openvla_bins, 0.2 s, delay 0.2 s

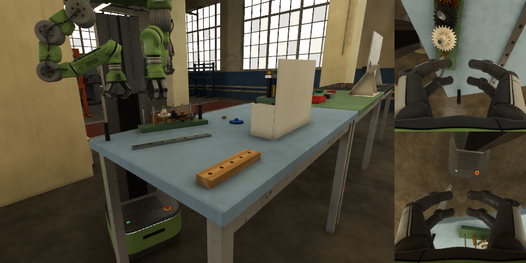R -418 -170 1153, 3 96 27, 79 -19 58, 22, tips 18 -19 131, 18 19 130, -18 19 130, -18 -19 130. L -174 -133 934, 3 96 27, 51 22 -83, 26, tips 18 21 131, 18 -21 130, -18 -21 130, -18 21 130. Base. Camera 1118, -3 -96 -27

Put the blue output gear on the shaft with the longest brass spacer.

128 128 128 128 128 128 45 128 128 128 128 128 128 128 128 128 128 128 128 159 130 137 127 104 122 55 128 128 128 128 128 128 128 128 128 128 128 128 128 128 128
